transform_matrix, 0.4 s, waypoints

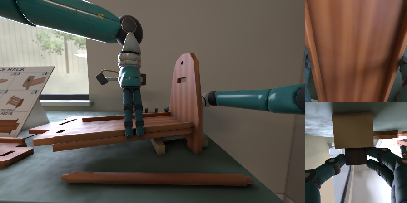R 671 -166 64, 18 95 -26, -98 18 0, 29, tips 0 -23 145, 12 23 147, -12 23 146. L 469 2 74, 2 -1 -100, 99 11 2, 126, tips 0 76 145, 12 -78 144, -12 -78 144. Base. Head -9 6. Camera 179 -14 158, 98 -15 -10, -15 -99 0
right matrix: -0.052 -0.983 0.177 0.671 -0.254 0.185 0.949 -0.166 -0.966 0.004 -0.259 0.064; gripper: 0.029; thumb: 0.000 -0.023 0.145; index: 0.012 0.023 0.147; middle: -0.012 0.023 0.146
left matrix: -0.113 0.993 0.017 0.469 0.993 0.113 -0.013 0.002 -0.015 0.016 -1.000 0.074; gripper: 0.126; thumb: 0.000 0.076 0.145; index: 0.012 -0.078 0.144; middle: -0.012 -0.078 0.144
base: 0.000 0.000 0.000
head: -0.150 0.100

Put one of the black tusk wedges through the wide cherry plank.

right matrix: -0.052 -0.983 0.177 0.671 -0.254 0.184 0.950 -0.166 -0.966 0.004 -0.259 0.068; gripper: 0.014; thumb: 0.000 -0.010 0.141; index: 0.012 0.012 0.144; middle: -0.012 0.013 0.144
left matrix: -0.113 0.993 0.019 0.468 0.993 0.114 -0.012 0.002 -0.014 0.018 -1.000 0.075; gripper: 0.122; thumb: 0.000 0.046 0.151; index: 0.012 -0.063 0.149; middle: -0.012 -0.049 0.152
